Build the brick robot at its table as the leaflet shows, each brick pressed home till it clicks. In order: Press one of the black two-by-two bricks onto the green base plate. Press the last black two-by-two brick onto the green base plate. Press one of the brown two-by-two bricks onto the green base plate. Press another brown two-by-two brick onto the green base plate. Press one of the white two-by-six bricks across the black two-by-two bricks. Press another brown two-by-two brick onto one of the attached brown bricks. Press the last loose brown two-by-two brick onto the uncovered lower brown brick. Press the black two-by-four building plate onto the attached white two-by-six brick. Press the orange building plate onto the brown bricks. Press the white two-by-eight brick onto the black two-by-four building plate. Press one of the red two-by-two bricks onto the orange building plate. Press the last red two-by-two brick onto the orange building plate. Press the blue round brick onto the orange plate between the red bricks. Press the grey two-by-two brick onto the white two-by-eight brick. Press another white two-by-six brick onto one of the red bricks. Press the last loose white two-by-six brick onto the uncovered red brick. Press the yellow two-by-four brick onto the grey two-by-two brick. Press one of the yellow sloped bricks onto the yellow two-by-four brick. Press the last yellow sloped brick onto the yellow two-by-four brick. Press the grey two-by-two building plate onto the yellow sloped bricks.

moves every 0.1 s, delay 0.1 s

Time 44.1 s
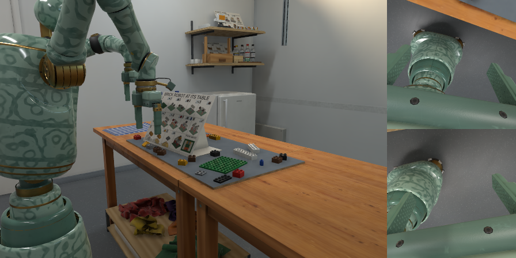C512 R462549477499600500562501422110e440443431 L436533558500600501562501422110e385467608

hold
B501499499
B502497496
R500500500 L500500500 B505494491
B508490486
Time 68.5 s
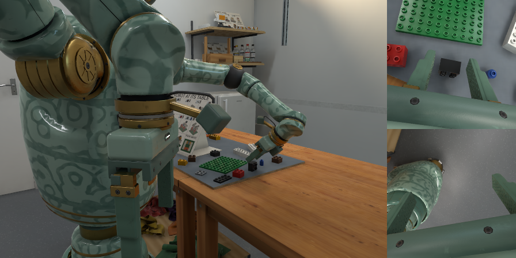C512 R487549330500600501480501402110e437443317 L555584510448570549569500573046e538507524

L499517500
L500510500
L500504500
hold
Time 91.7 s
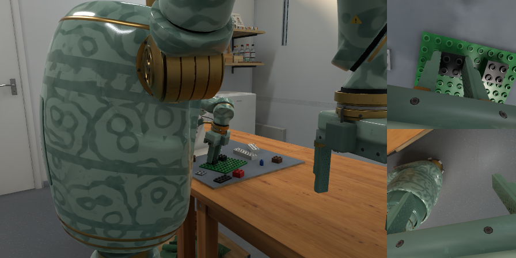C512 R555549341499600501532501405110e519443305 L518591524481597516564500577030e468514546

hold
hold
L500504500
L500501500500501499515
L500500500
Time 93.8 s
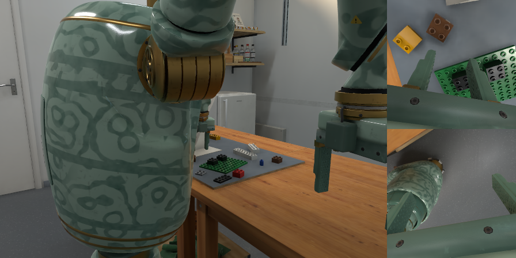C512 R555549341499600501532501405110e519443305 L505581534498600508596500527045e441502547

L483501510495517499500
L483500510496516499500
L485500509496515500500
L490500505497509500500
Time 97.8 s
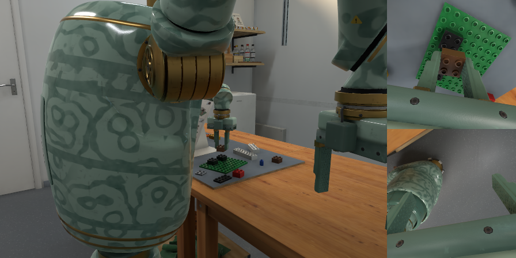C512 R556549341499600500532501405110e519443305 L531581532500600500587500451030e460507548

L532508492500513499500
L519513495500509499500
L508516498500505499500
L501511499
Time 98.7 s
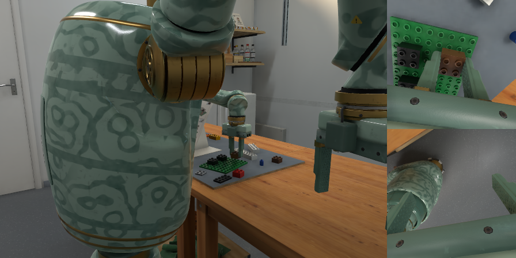C512 R556549341499600500532501405110e519443305 L543587529500600500577499436030e475512546

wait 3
L502501500501500501500
L503503500
L502506500
L501508501
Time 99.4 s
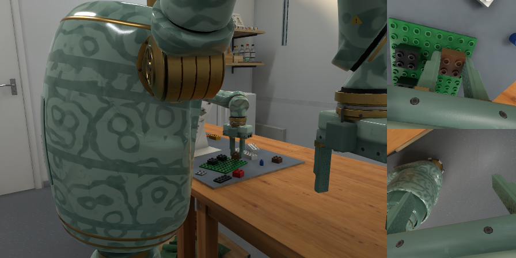C512 R556549341499600500532501405110e519443305 L544588529499600500577501436030e476513545

L500507500
L500504500
L500503500
L500502500
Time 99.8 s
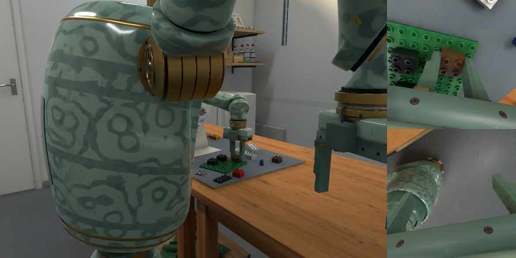C512 R556549341499600500532501405110e519443305 L544591529499600500577501436030e477514545

hold
L499501500
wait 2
L499504500
L499507500
L499510500
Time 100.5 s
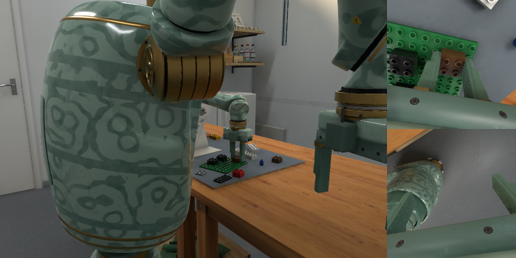C512 R555549341499600501532501405110e519443305 L544591529500600500577500436030e477515545

L499511500
L499510500
hold
hold
L499505500
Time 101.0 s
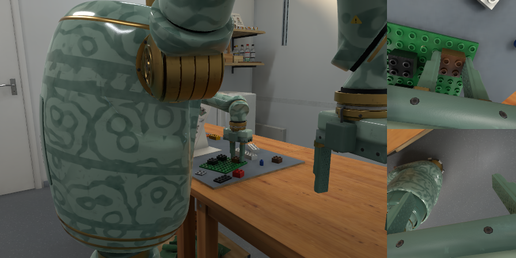C512 R555550341499600501532501405110e519443305 L544592529500600501577501436030e477515544

L499500500500500501515
L499499500
hold
hold
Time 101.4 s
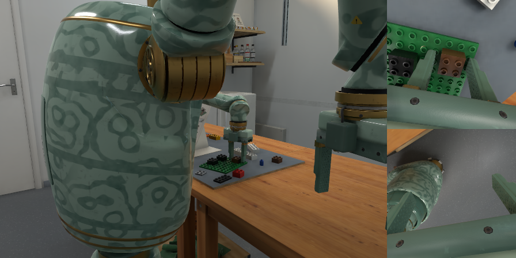C512 R556550341499600500532501405110e519443305 L544592529499600501577501436045e477515545

L500498500
L500489500
L502479502500499500500
L511477509500493499500
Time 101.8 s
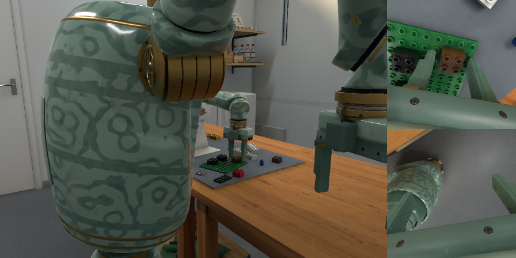C512 R556549341499600500532501405110e519443305 L544589529499600501577501436045e477514545

L521482518499488500500
L530488525499485500500
L534493528500483500500
L534497528500483499500
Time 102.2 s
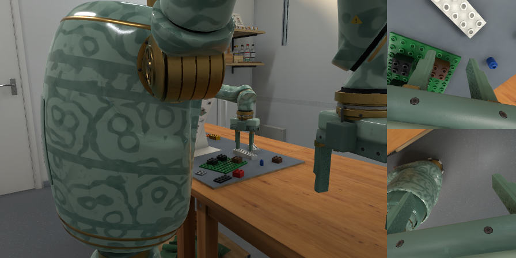C512 R556549341499600500532501405110e519443305 L554582537499600499587500451045e482512544

L533499527501484499500
L529500524501486499500
L523500519501489499500
L512500511501494499500
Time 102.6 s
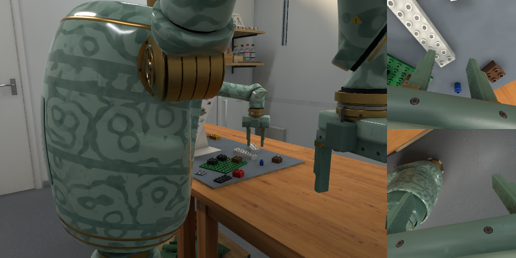C512 R556549341499600500532501405110e519443305 L567582548500600499596500472045e496513538

L504500504
hold
L499500500500500500500
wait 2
B498503496
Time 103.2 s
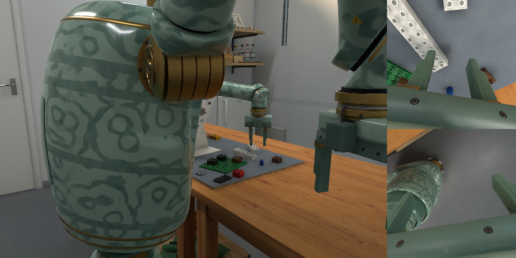C512 R556549341499600500532501405110e519443305 L569582550500600499597500475045e499513535

L500500500 B495509489
B491516481
B487523473
B484529466
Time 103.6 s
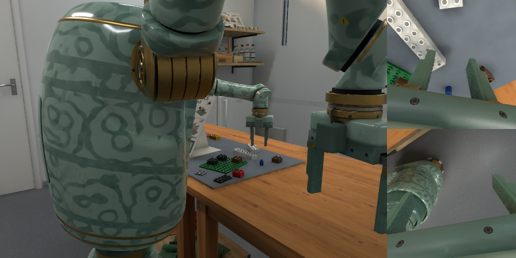C512 R551550341499600501529501404110e513443306 L571582549500600500596500472045e500513537

L499499500 B481534460
B479539455
B477542451
B476545447
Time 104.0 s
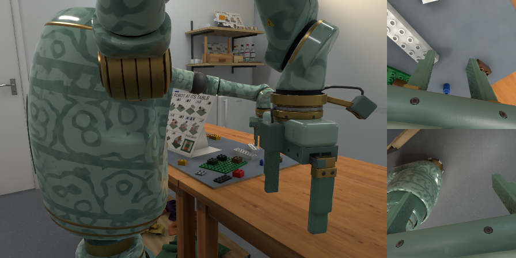C512 R531550342499600501518501402110e489443311 L574582546500600500592500461045e503513542

B475547445
B475547445
B475546446
B476545448
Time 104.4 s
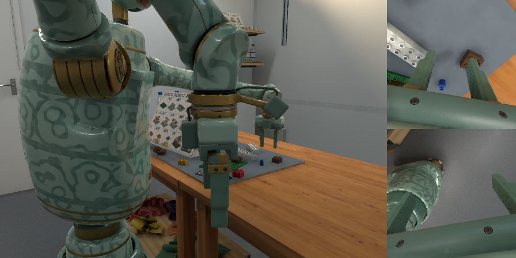C512 R504549347500600501502501400110e458443323 L580582541500600500585500447045e509513549

B478542452
B480538456
B482533461
B484527467
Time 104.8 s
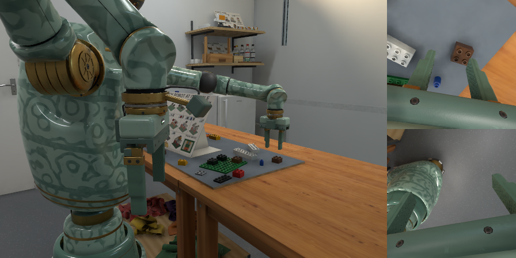C512 R480549355500600501487501401110e431443338 L584582536500600499576500435045e515513554

B487521475
B491515482
B496508490
hold
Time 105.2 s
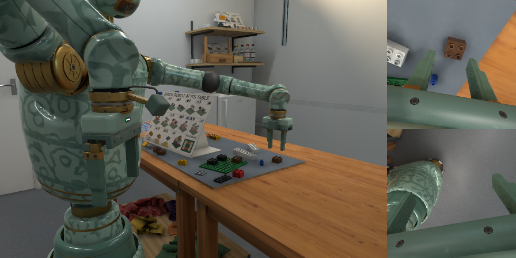C512 R468549361500600501480501402110e418443348 L585582533500600499571500429045e518513556

hold
hold
hold
hold
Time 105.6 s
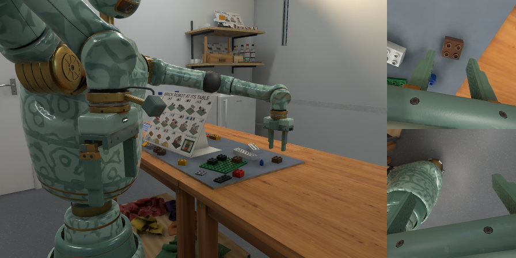C512 R467550361500600501479501402110e417443349 L586582532500600500570500429045e518513556

hold
hold
hold
L501510500
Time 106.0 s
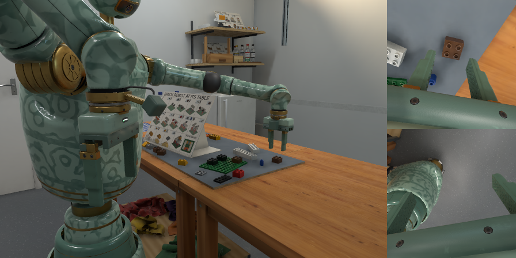C512 R467549361500600501479501402110e417443349 L586582533500600500570500429045e518513556

L502521500
L502525500501501500500
L501521501
L500514500500500499500
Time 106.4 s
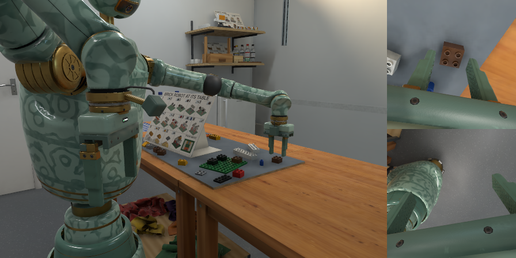C512 R467549361500600501479501402110e417443348 L586589533500600500570500429045e519516553

L500507500
L499503500
hold
hold
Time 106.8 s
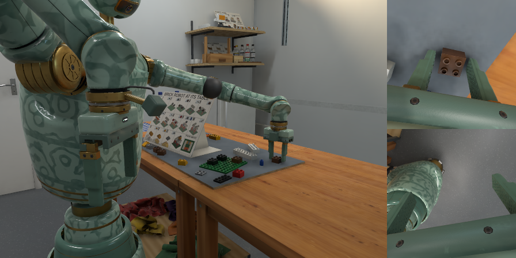C512 R467549361500600501479501402110e417443348 L586593533500600500570500429045e519519552

L500499500500500500485
hold
hold
hold
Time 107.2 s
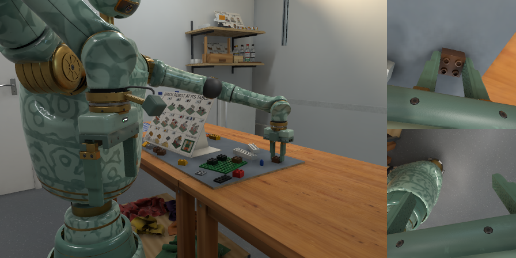C512 R467549361500600501479501402110e417443348 L586593533500600500570500429031e519519552

L500500500500500500490
L500500500500500500490
L499499500500500500490
L499499500
